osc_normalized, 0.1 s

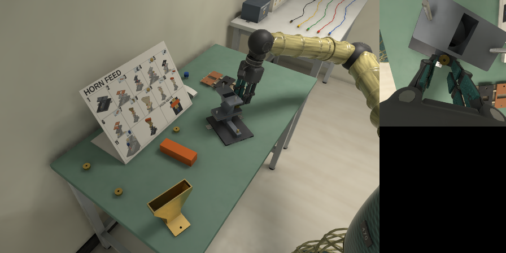R 523 -516 111, 13 12 -98, 67 -74 0, 34. Base. Camera 597 354 781, 11 -70 -70, -99 -17 1

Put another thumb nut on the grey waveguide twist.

[0.002, 0.003, 0.166, 0.000, 0.000, 0.000, 0.39, 0.000, 0.000, 0.000]
